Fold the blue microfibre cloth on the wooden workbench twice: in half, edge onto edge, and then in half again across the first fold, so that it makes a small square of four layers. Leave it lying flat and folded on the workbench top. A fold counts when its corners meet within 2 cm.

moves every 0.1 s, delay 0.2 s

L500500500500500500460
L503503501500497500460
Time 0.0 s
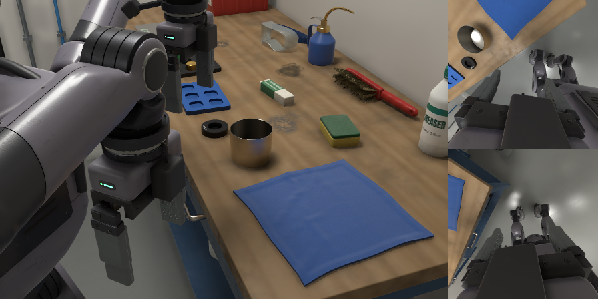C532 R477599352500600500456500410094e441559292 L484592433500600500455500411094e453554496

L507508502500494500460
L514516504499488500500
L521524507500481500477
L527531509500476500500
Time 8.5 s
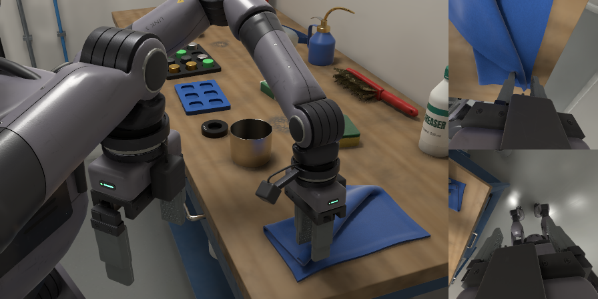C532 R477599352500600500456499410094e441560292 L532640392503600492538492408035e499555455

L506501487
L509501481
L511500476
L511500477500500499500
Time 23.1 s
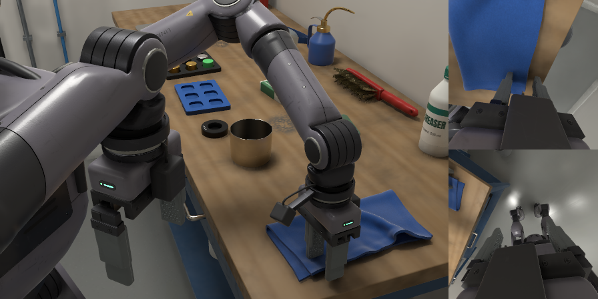C532 R477599352500600500456500410094e441560292 L535645388502600496539495408044e503560450

L498500505
L498500505500500500494
L498501505501500500494
L498501505
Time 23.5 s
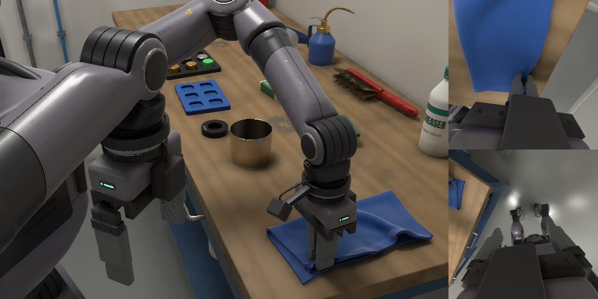C532 R477599352500600500456500410094e441560292 L535645390502600495539494408005e502560452

L498501504
hold
L499499501500500500490
L500497500
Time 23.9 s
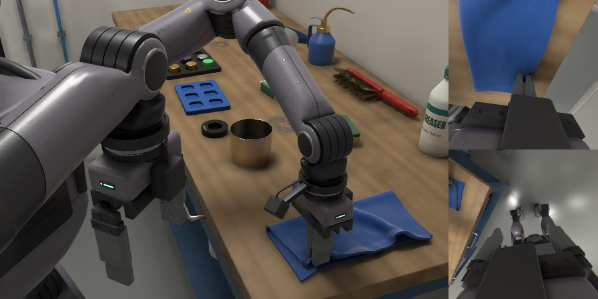C532 R477599352500600500456500410094e441560292 L534645392502600495539495408005e502560453

L500494500
L499491500501500501500
L498490500
L497490500502500501500
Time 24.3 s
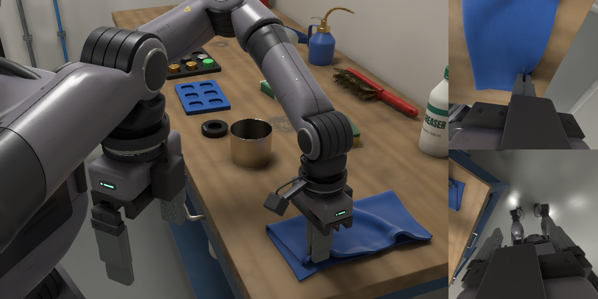C532 R477599352500600500456499410094e441560292 L534643392502600496539496408004e501559454

L496494499
L494498498502500501500
L492502498
L491502497
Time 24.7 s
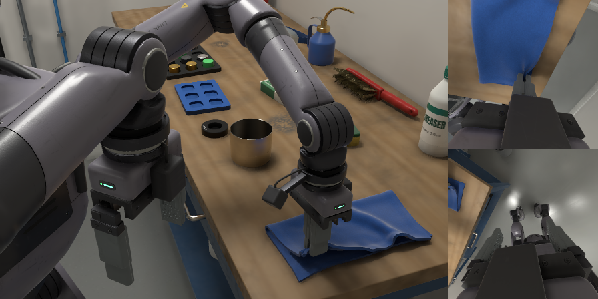C532 R477599352500600500456499410094e441560292 L532640392501600498539498408004e501558453

L493502497501500500500
L494502498
L497501499501500501500
L499500500
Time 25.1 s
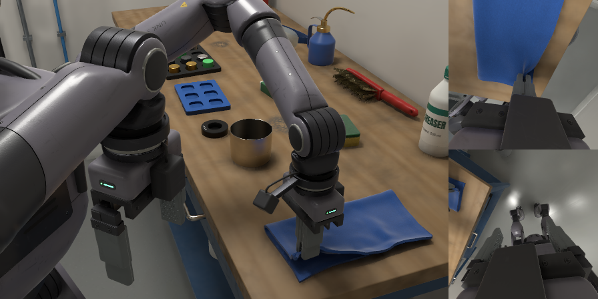C532 R477599352500600500456500410094e441560292 L529641391501600500539500408004e501557452

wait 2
L500499500500500500516
L501498499500500500535
L502498497
L502500494500500500540
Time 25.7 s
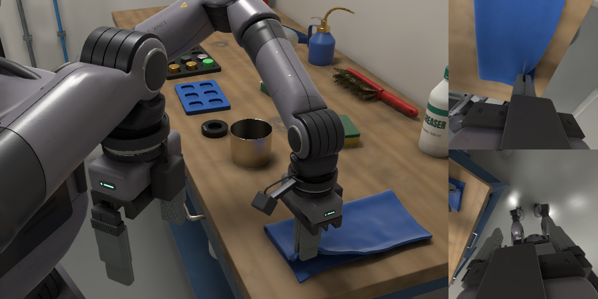C532 R477599352500600500456499410094e441560292 L529641391500600500539500408004e501557452

L503501492500500500523
L503500492
L503499493
L502498494500501500500
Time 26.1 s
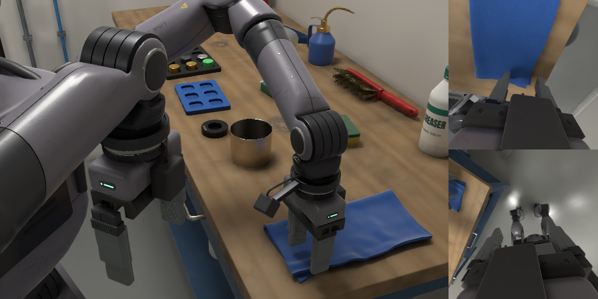C532 R477599352500600500456499410094e441560292 L530641388500600500539500408055e502557449

L502492496500505500500
L502484498500509500500
L501478498500515500500
L500477498500520500500
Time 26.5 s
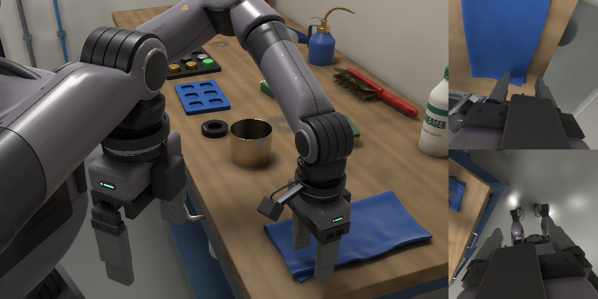C532 R477599352500600500456499410094e441560292 L530638386500600500535500406055e502556448

L500483498500526500500
L499489498500532500500
L497494498501539500500e502506504
L496495498501544500500e503508504
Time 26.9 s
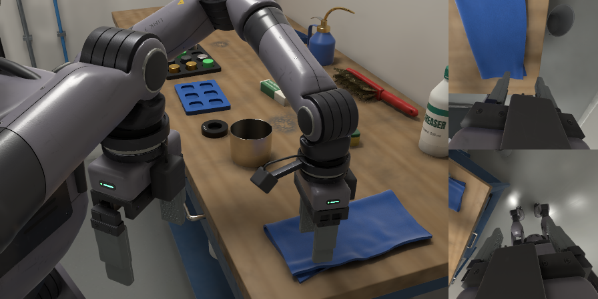C532 R477599352500600500456500410094e441560292 L530630385500600500502500400055e501555449

L496495498501548500500
L496495497500548501500
L496497497500545501500
L497498498501540500500
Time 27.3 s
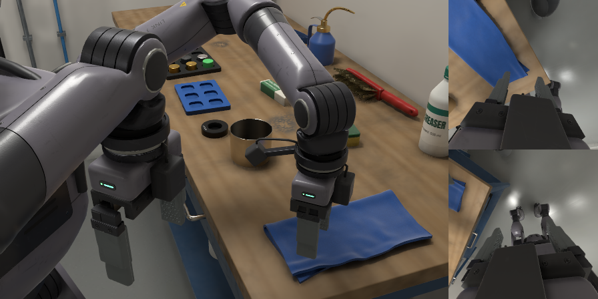C532 R477599352500600500456500410094e441560292 L529627384500600500434500424055e502558451

L497498499501530500500
L498498499500520500500
L499499500500510500500
hold
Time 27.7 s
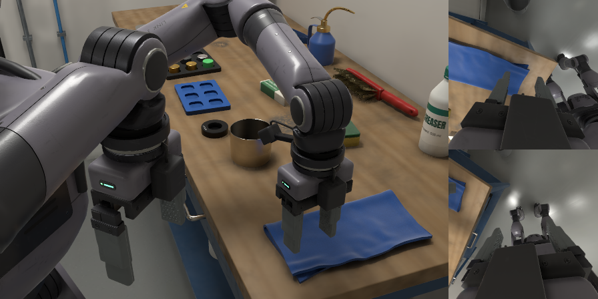C532 R477599352500600500456500410094e441560292 L527626384500600500409500459055e502559451

hold
L500500500500500500500
hold
L500501501
L498506506
L495512513500501500500
